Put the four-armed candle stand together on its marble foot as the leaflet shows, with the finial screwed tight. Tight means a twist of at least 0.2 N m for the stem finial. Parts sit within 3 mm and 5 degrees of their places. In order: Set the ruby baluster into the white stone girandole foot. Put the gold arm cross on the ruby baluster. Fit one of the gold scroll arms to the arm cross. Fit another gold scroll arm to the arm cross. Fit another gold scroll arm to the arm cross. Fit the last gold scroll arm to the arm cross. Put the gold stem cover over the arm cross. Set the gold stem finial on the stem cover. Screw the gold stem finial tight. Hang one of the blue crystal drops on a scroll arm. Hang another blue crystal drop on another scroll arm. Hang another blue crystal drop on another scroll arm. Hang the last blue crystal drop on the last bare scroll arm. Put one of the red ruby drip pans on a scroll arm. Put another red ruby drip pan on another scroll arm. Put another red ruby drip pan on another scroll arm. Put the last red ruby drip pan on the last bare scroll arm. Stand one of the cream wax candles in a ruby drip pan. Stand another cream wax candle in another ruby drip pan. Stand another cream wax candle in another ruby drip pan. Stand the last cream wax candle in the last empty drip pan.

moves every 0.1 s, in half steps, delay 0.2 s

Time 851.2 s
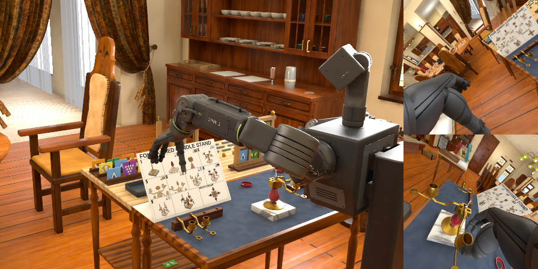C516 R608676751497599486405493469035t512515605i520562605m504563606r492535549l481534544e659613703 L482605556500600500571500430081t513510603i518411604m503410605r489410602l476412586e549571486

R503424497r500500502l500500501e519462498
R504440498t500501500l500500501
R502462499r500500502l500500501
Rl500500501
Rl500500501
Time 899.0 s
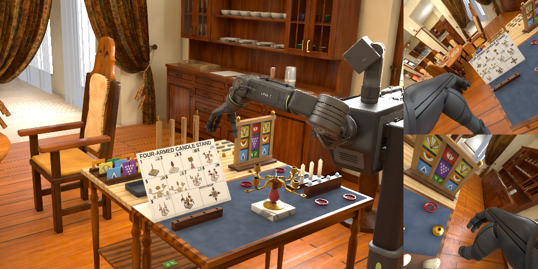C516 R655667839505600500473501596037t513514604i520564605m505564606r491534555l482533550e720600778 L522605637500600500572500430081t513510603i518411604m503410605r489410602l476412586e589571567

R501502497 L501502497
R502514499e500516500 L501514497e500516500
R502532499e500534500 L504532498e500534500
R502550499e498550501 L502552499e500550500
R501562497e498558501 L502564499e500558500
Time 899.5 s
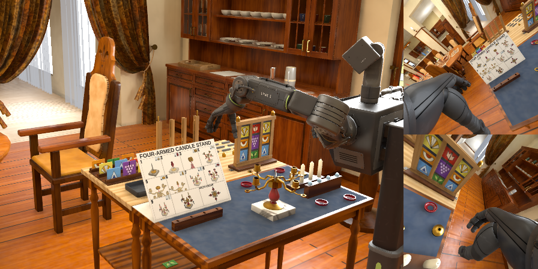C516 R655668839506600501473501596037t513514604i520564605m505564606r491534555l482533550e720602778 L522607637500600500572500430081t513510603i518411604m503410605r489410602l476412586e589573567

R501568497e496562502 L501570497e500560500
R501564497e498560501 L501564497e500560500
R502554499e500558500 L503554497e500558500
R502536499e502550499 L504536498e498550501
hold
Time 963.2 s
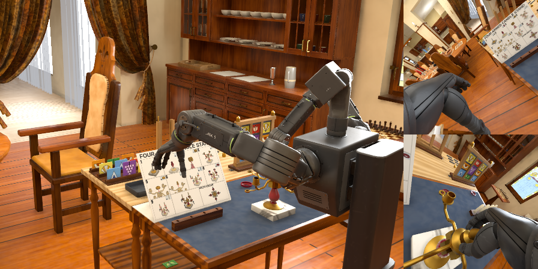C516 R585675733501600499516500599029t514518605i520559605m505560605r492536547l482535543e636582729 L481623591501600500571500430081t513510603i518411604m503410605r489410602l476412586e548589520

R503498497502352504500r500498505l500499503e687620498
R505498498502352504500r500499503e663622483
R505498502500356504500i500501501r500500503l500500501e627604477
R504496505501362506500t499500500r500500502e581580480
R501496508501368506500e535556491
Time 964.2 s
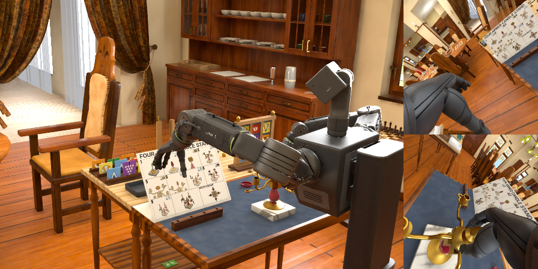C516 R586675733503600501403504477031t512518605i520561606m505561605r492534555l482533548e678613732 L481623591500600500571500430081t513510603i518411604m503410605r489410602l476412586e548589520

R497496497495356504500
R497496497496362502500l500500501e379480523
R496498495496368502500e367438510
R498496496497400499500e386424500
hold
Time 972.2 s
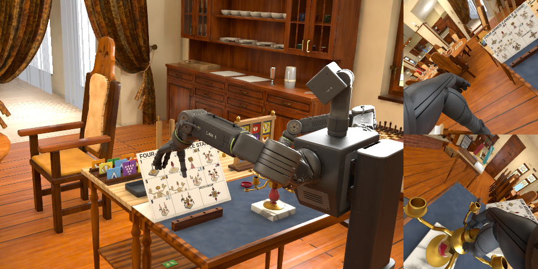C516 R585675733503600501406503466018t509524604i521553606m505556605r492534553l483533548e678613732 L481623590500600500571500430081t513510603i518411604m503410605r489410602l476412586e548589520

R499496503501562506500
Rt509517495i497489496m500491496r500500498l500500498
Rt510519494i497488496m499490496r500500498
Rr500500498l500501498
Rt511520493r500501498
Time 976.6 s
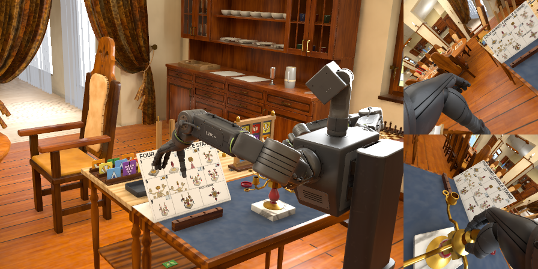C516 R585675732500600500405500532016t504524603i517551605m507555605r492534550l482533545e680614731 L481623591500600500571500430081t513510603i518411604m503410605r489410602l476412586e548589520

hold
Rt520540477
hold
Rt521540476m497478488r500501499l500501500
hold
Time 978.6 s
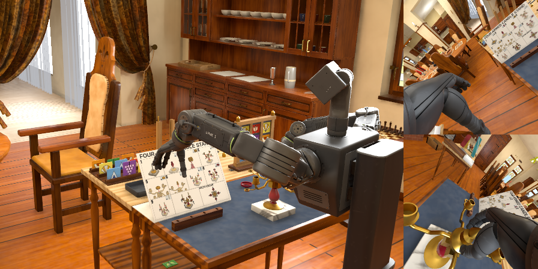C516 R585675733500600500407500464032t512517604i520562605m505561605r492534553l482533549e678615732 L481623591500600500571500430081t513510603i518411604m503410605r489410602l476412586e548589520

R502500499t501502500i500497500m500497500r500500502
Rt501504500i500495500m500495500
R501500497i500495500
Rt500504500i500495500m500495500
Rt500503500i499500500m500495500
Rt500499500i500499500m500499500
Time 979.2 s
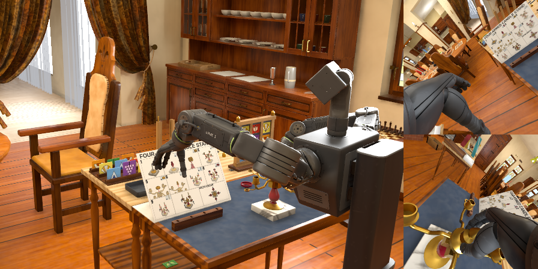C516 R585675733500600500407500464024t513521604i520557605m505557605r492534556l482533550e677615732 L481623591500600500571500430081t513510603i518411604m503410605r489410602l476412586e548589520

R502498499500504500500t501515496i499491498m500493497r500500499l501500499
R504498498500528500500t503528489i498485495m499487494r500500497l501500498
R503500497502554499500t503525491m499488495
R503498497502574499500t504528488i498485494m499487494l500500498
R500498496500582500500t505529487i498484494m500486493r500500498l500500498
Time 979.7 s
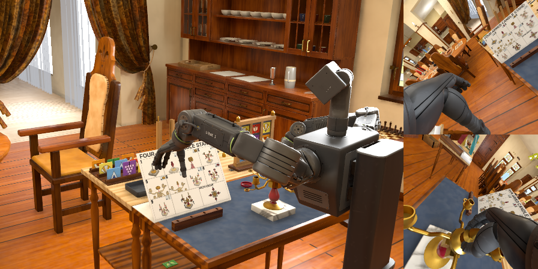C516 R585675733500600500404500472019t512524604i520555605m505555605r492534554l483533549e678615732 L481623591500600500571500430081t513510603i518411604m503410605r489410602l476412586e548589520

R500498496501582502500t508532484i497483493m500484492r500500498
R498498496501578502500t511535481i496482492m499482490r500500498l500500498
R498498496501576502500t514536480i496482492m498480489r500500498
R498498501501572502500t517535481r500500498l500501498e478492510
R499496503501554502500t520535480m500480490r500500498 Le501496502
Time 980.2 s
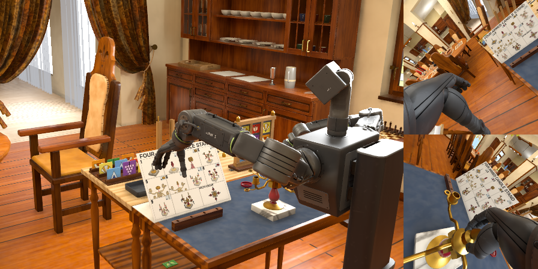C516 R585675732501600500403501525015t502526602i519552604m504555605r492534551l482533546e681615731 L481623591500600500571500430081t513510603i518411604m503410605r489410602l476412586e548589520

Rt522536480r499500498l500501498
hold
Rt524537479m503484492r500501499l500501499
hold
hold
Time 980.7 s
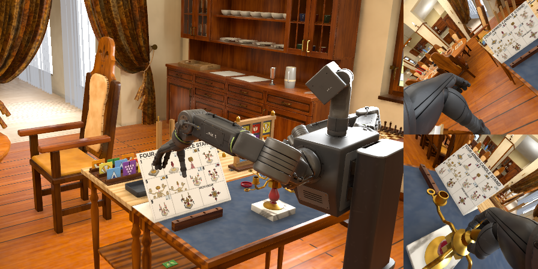C516 R585675733500600500414500551012t501526602i518552604m499551603r491534548l482534543e678614732 L481623591500600500571500430081t513510603i518411604m503410605r489410602l476412586e548588521

Rt513520493i499490497m502493497
Rt499500500i500499500m499500500r500499500
Rt499499500i499500500m499501500
R501496497t500499500i499501500m499501500
R501490497t501499500i499502500m499501500
R503482497t502498500i500503500m499502500r499500501l500499501
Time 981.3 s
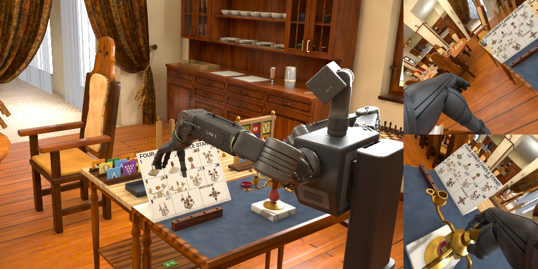C516 R585675733500600500414500551016t500524602i519553605m501553604r492534548l482535543e678614732 L481623591500600500571500430081t513510603i518411604m503410605r489410602l476412586e548588521

R503468497t507492501i500509500m501509500r500500502
R504458498t512492502i501509501m502508501r500501504l501498503
R502444499t510494502i501505501m503506501r500500504l501499505
R503434501t506499501i501500500m503501501r500500502l500499504
R512438508m503500500r500500502l500500503
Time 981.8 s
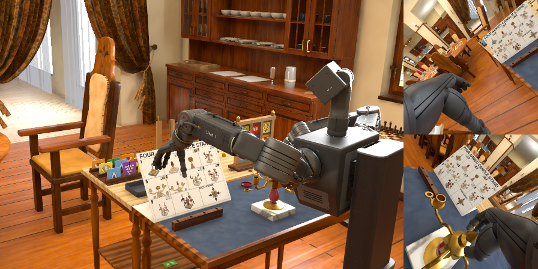C516 R585671733500600500414500551031t506517603i519562605m501560604r492534550l482534544e679613732 L481623591500600500571500430081t513510603i518411604m503410605r489410602l476412586e548588521

R528448518r500500502
R553472542l500500502
R576496563r500500502
R593522577500506500500
R602540584500510500500
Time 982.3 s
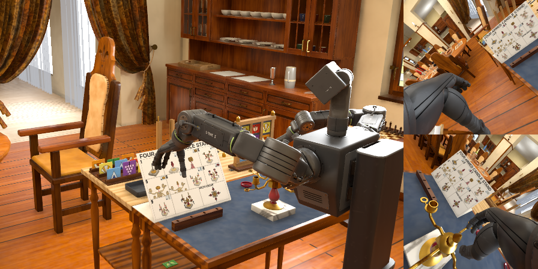C516 R588660736500600500414500551033t512516604i520562605m505562605r492534554l482533549e684613729 L481623591500600500571500430081t513510603i518411604m503410605r489410602l476412586e548588521

R605552585500516500500
R603558586500520500500
R599564585502524499500
R596570584502524499500e535528461
R593578582502524499500
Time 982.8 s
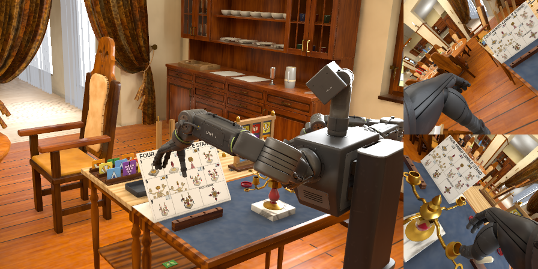C516 R607667752500600499418500557033t512516604i520562605m505562605r492534555l482533550e699622718 L481623591500600500571500430081t513510603i518411604m503410605r489410602l476412586e548588521

R589586579502524499500
R588592575501526497500
R581596569501524497500
R565594554502522499500e489486516
R547584538502518499500
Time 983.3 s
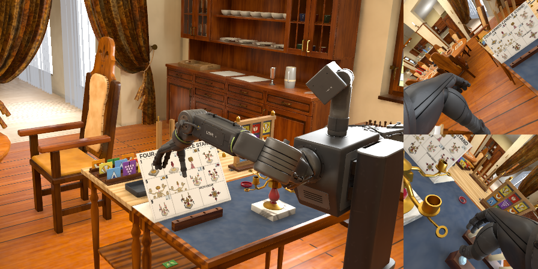C516 R626683769500600500429500570033t512516604i520562605m505562605r492534555l482533550e704625712 L481623591500600500571500430081t513510603i518411604m503410605r489410602l476412586e548588521

R529560520502512499500
hold
hold
hold
hold
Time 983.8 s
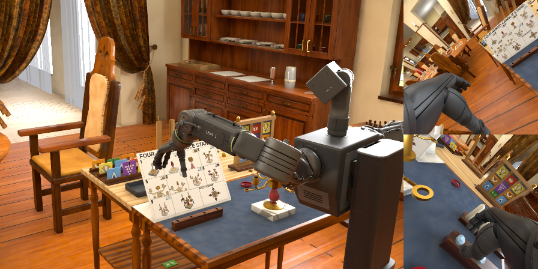C516 R635699777500600500438500578033t512516604i520562605m505562605r492534555l482533550e702623715 L481623591500600500571500430081t513510603i518411604m503410605r489410602l476412586e548588521

hold
hold
hold
R497498499
hold
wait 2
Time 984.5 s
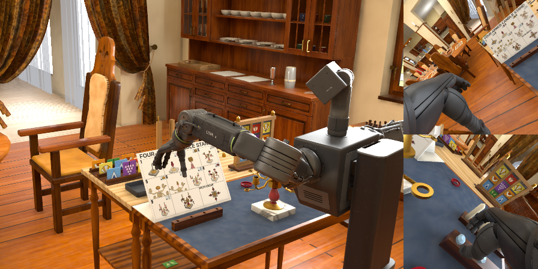C516 R635699777500600500438500578033t512516604i520562605m505562605r492534555l482533550e702623715 L481623591500600500571500430081t513510603i518411604m503410605r489410602l476412586e548588521

R500512500
R501524502
R501532502
R500530500
R499522498
hold
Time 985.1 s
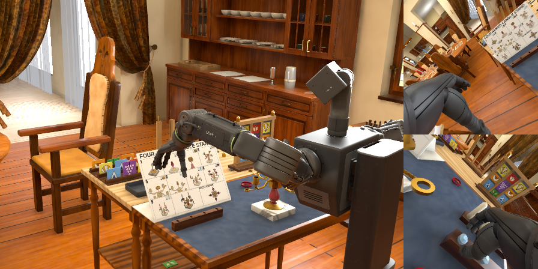C516 R635702778500600500438500578033t512516604i520562605m505562605r492534555l482533550e700623717 L481623591500600500571500430081t513510603i518411604m503410605r489410602l476412586e548588521

hold
R502500499
R502498499
hold
hold
R500498500499500503500t501505500i500495500m501495500
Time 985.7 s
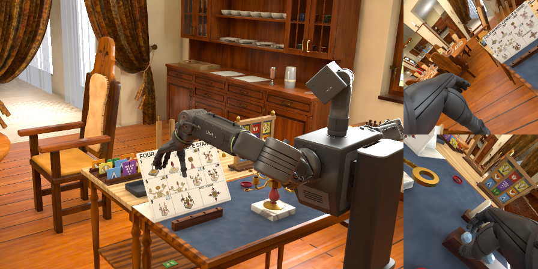C516 R635705778500600500438500578033t512516604i520562605m505562605r492534555l482533550e699623718 L481623591500600500571500430081t513510603i518411604m503410605r489410602l476412586e548588521

Rt501511500i500490500m501489500
Rt501512500i500489500m500488500
R502498499500500500500m500495500
Rt500503499i500499500m500499499l500500499
R502500499t500508497i499498499m500498498r500500497l501500498
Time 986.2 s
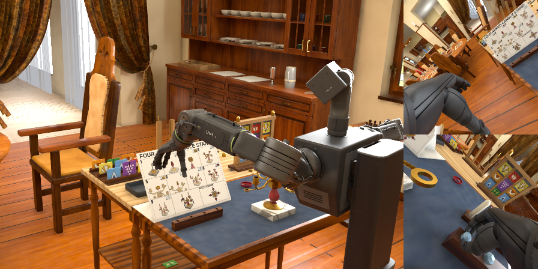C516 R635705778499600500438500578016t513524605i520553605m505552606r492534555l482533550e699623718 L481623591500600500571500430081t513510603i518411604m503410605r489410602l476412586e548588521

hold
R502496499t500509498i499495499m499494499l501500498
R502484499r500500498l501500498
R501468497r500500498
R501448497t501508498i500495498r500500498l500500498
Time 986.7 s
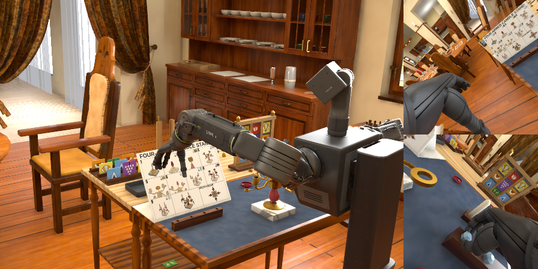C516 R635704778500600500438500578014t513526604i520553606m505552606r492534552l483533548e699623718 L481623591500600500571500430081t513510603i518411604m503410605r489410602l476412586e548588521

R501432497
R502418499r500500498l500500498
R499408498
R490396491500496500500
R475388483500492500500t500509497i499496499m501496498r499501498l500501499
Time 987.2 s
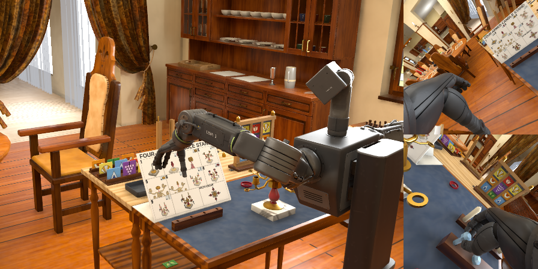C516 R635693778500600500438500578014t513525605i520552605m505551606r492534550l482533545e703623714 L481623591500600500571500430081t513510603i518411604m503410605r489410602l476412586e548588521

R460386468500488500500
R447388453500486500500
R433392442500486500500
R423400433500484500500r500501499l500501499
R414408429500484500500
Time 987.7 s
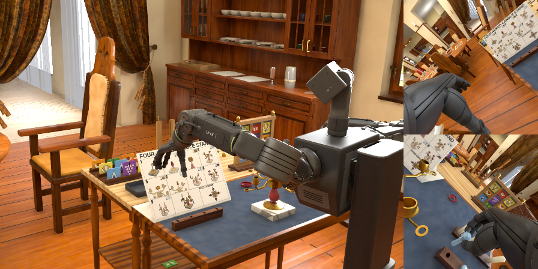C516 R627668772500600501432499574014t513526604i520553605m506552605r491534548l482534544e705622712 L481623591500600500571500430081t513510603i518411604m503410605r489410602l476412586e548588521

R410416424499484498500
R408424420497486499500
R405430419498486501500
R405436417498486501500
R403440418500484500500
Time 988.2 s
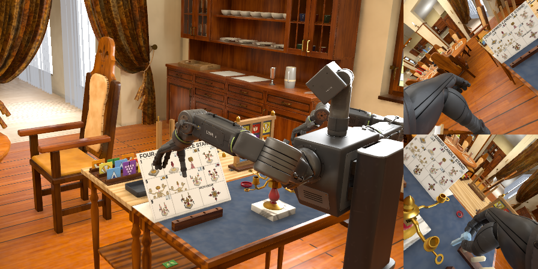C516 R611653758500600500426500567014t513526604i520553605m506552605r492535547l482535543e700620717 L481623591500600500571500430081t513510603i518411604m503410605r489410602l476412586e548588521

R400446417500484500500e420460552
R399452415500484500500e415454550
R399460414498486501500
R398468412499486503500
R395476411499486503500
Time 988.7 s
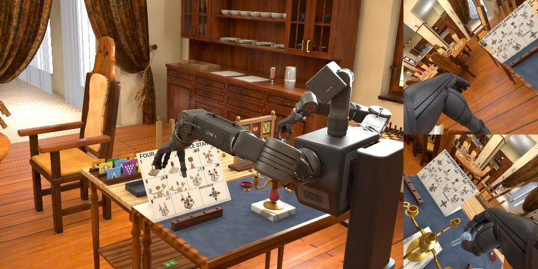C516 R590641742501600500419500559014t513526604i520553605m506552605r492535547l482535543e685613728 L481623591500600500571500430081t513510603i518411604m503410605r489410602l476412586e548588521

R395486411501484502500e388448529
R395504411500484500500e383446521
R399524414500484500500e382456515
R405550419498486501500
R417572430499486503500
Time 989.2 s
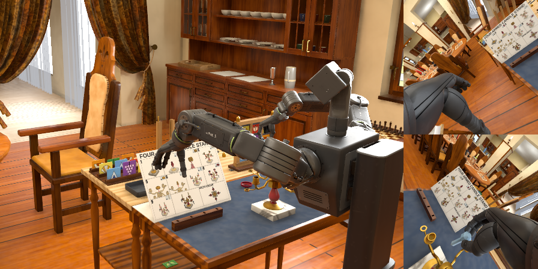C516 R568639724501600500413500550014t513526604i520553605m506552605r492535547l482535543e663603736 L481623591500600500571500430081t513510603i518411604m503410605r489410602l476412586e548588521

R434596444499484503500
R454614459499484503500
R473614473499486503500
R488600483499490503500
R499568492501492502500
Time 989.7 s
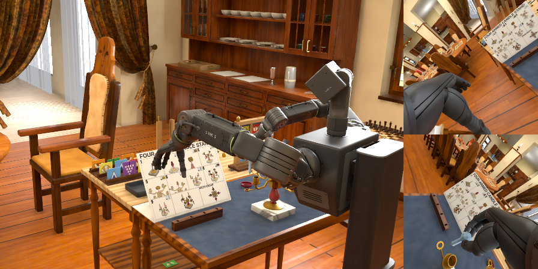C516 R553655711501600500409500541014t513526604i520553605m506552605r492535547l482535543e643603738 L481623591500600500571500430081t513510603i518411604m503410605r489410602l476412586e548588521

hold
hold
R503504501
hold
hold
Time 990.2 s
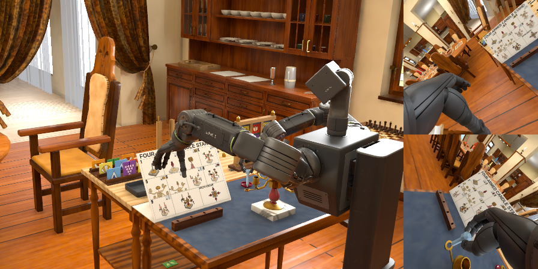C516 R552666710500600500407500537014t513526604i520553605m506552605r492535547l482535543e639610739 L481623591500600500571500430081t513510603i518411604m503410605r489410602l476412586e548588520

hold
hold
R505498502
hold
hold
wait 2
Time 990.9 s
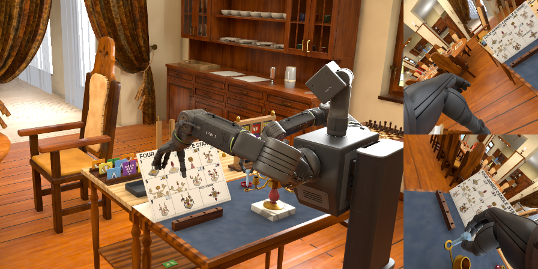C516 R552666710500600500407500537014t513526604i520553605m506552605r492535547l482535543e640611739 L481623591500600500571500430081t513510603i518411604m503410605r489410602l476412586e548588520

R503506497503500501500
R504514494503500503500
R501524493t500508499r500501500
R500530496503500501500
R501540497
R501548497
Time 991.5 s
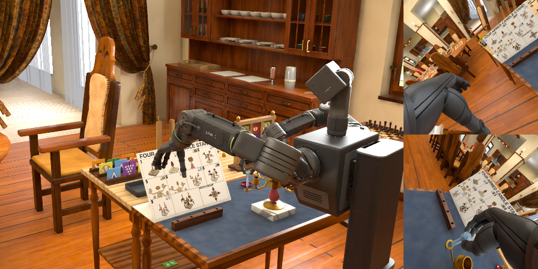C516 R552668710499600502407498537014t513526604i520553605m506552605r492535547l482535543e639612739 L481623591500600500571500430081t513510603i518411604m503410605r489410602l476412586e548588520

R501556497
R501558497
R502550499
R504540498
R504524498
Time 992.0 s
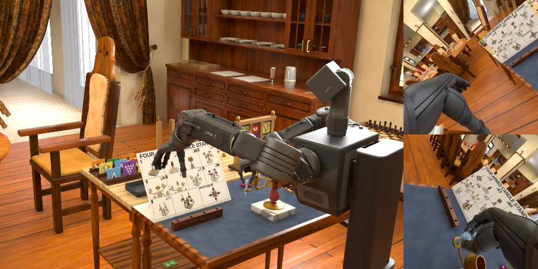C516 R552678709499600502407498537014t513525605i520552605m506552605r492536547l482535543e637618739 L481623591500600500571500430081t513510603i518411604m503410605r489410602l476412586e548588520

hold
hold
hold
hold
R504502500
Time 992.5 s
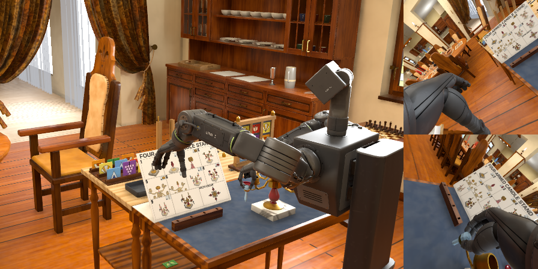C516 R552684709499600502407498537014t513525605i520552605m506552605r492536547l482535543e637621739 L481623591500600500571500430081t513510603i518411604m503410605r489410602l476412586e548588520

R504504500
hold
R504500500
hold
hold
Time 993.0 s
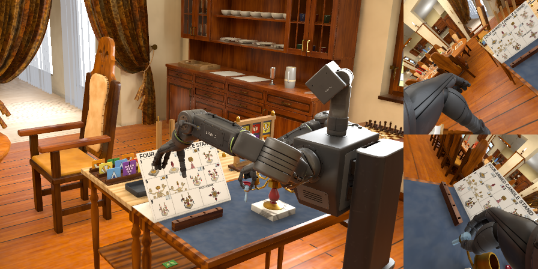C516 R552684709499600502407498537014t513525605i520552605m506552605r492536547l482535543e637621739 L481623591500600500571500430081t513510603i518411604m503410605r489410602l476412586e548588520

hold
Rt500504499i499498500m500498499
Rt500501500i500499500m500499500
Rt500499500i500501500m500501500
Rt500498500i500502500m500502500
R504494500t500498500i500503500m500503500
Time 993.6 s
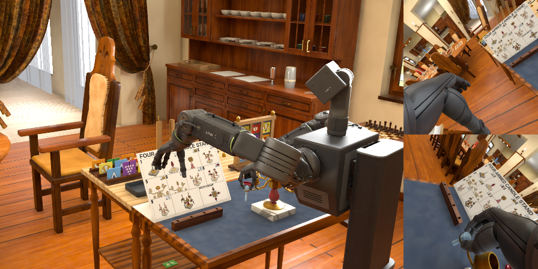C516 R552684709499600502407498537015t513525605i520553605m506552606r492536547l482535543e637621739 L481623591500600500571500430081t513510603i518411604m503410605r489410602l476412586e548588520

R504488500t500497500i500503500m500503500e500488500
R504478500t500492500i500508500m500508500r500499503l500499502e501480502
R504466498m500508500l501498503
R504448500500504500500i500505500r500498506l500498504
R508428503500508500500t500499499
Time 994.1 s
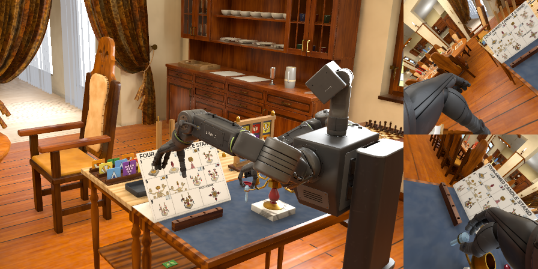C516 R552682709499600502407498537028t513519605i520559605m506559606r492535548l482534544e637620739 L481623591500600500571500430081t513510603i518411604m503410605r489410602l476412586e548588520

R522406515498514501500r500500503
R538392527498518501500r500500502l501500501
R560396546499520498500r500500502l501500501e575450497
R576412558499520498500l501500501e593462494
R594436570499520498500l500500501e615482489
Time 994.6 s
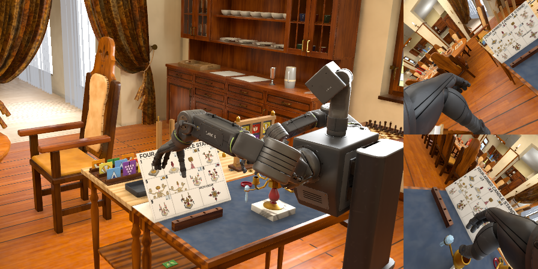C516 R556665712499600502410498544034t513516604i520563605m506563606r492534554l482533548e642613739 L481623591501600500571500430081t513510603i518411604m503410605r489410602l476412586e548588521

R604458579499520498500l500500502e630500482
R611484584499520498500e635514474
R611504589499520498500
R611518589497520499500
R611526589500520500500
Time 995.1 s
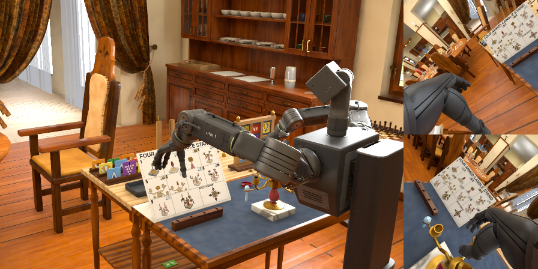C516 R575655727499600501417499556034t513516604i520563605m506563606r492534555l482533550e665609736 L481623591500600500571500430081t513510603i518411604m503410605r489410602l476412586e548588521

R609534588499520498500
R605540585499520498500
R604546583499520498500
R603550581500520500500
R603554579500522500500
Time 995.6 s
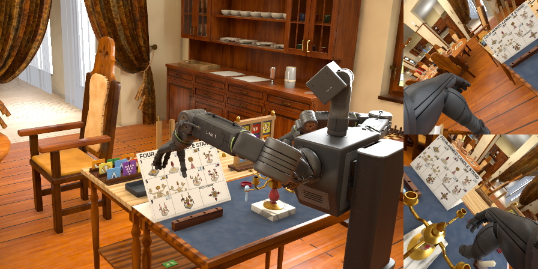C516 R598662747500600500427500568034t513516604i520563605m506563606r492534555l482533550e691618725 L481623591500600500571500430081t513510603i518411604m503410605r489410602l476412586e548588521

R602558578500520500500
R601562576500518500500
R601562576502514499500e538516457
R601562576502510499500
R598562575
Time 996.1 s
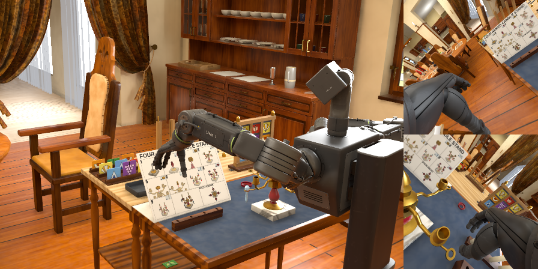C516 R616673761499600499435500576034t513516604i520563605m506563606r492534555l482533550e701621716 L481623591500600500571500430081t513510603i518411604m503410605r489410602l476412586e548588521

R598566575
R597570576
R594572574
R588574571
R574568559
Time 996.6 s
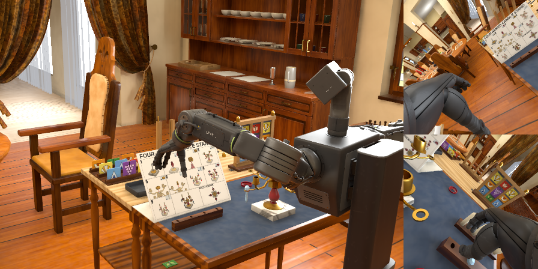C516 R636687777499600499438500578034t513516604i520563605m506563606r492534555l482533550e705622711 L481623591500600500571500430081t513510603i518411604m503410605r489410602l476412586e548588521

R559558544
R535538526
hold
hold
hold
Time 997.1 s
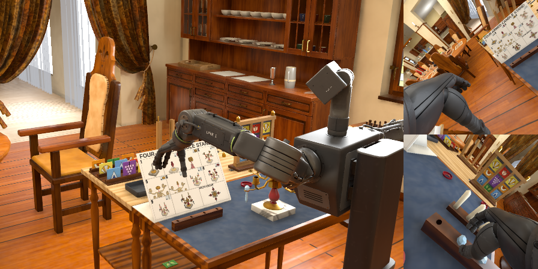C516 R649699787499600500438500578034t513516604i520563605m506563606r492534555l482533550e702622715 L481623591500600500571500430081t513510603i518411604m503410605r489410602l476412586e548588521

hold
hold
hold
R499498498
R498498496
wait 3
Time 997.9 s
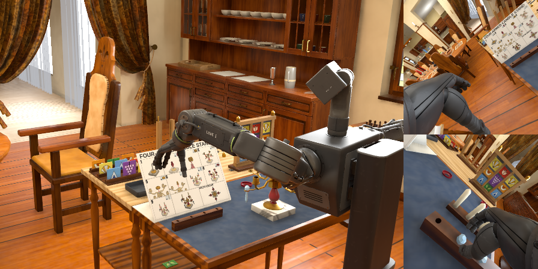C516 R649699787500600500438500578034t513516604i520563605m506563606r492534555l482533550e702622715 L481623591500600500571500430081t513510603i518411604m503410605r489410602l476412586e548588521

R500510500
R499522503
R499530503
R501528502
hold
R500508500
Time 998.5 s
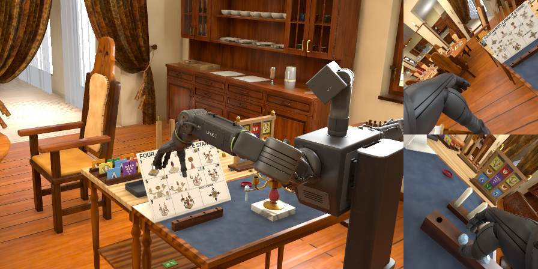C516 R648703787500600500438500578034t513516604i520563605m506563606r492534555l482533550e700622717 L481623591500600500571500430081t513510603i518411604m503410605r489410602l476412586e548588521

hold
hold
hold
Rt500505500i500494500m499494500
Rt500511500i500488500m499488500
Rt500511500i500487500m500487500
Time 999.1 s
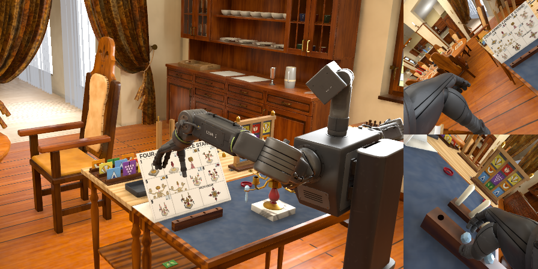C516 R648704788500600500438500578034t513516604i520563605m506563606r492534555l482533550e700622717 L481623591500600500571500430081t513510603i518411604m503410605r489410602l476412586e548588521

Rt500510500i500494499m500494499
Rt500499500
R500498500t500504498i499497499m500497498l500500499
Rt501508497i499495499m500495498r500500497l500500498
R500496500l501500498
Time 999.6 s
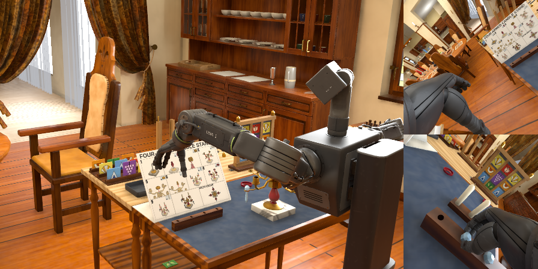C516 R648704788500600500438500578016t513524605i521552605m505553606r492534555l482533550e700622717 L481623591500600500571500430081t513510603i518411604m503410605r489410602l476412586e548588521

R500484500t501509498i499495499m500495499l501500498
R499468498r500500498l501501498
R499448498r500500498
R500432496r500500498l500500498e522504475
R501416497499500498500e524506474
